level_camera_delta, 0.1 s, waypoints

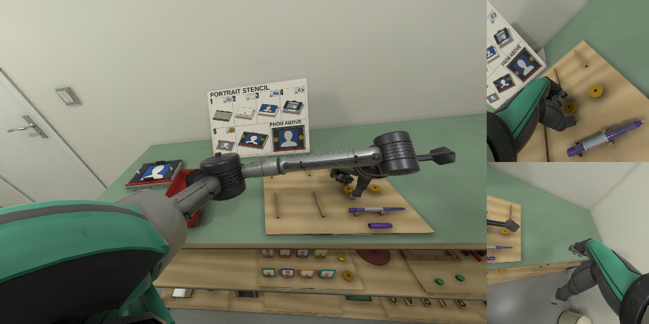R 434 169 112, 0 100 0, 65 0 76, 96, tips 15 -12 123, 21 106 124, 4 106 125, -13 107 122, -28 104 102. L 260 385 341, 0 100 1, -7 1 -100, 19, tips 15 -22 125, 15 -69 125, 6 -43 74, -10 -40 66, -22 -40 60. Base. Head 41 26. Camera 410, -8 58 81, 99 14 0

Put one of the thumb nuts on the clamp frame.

R500500500500500500500t500500500 L500499499500499499481t500494500i500506500m500500501r500500501l500500500 B500500500 E499500
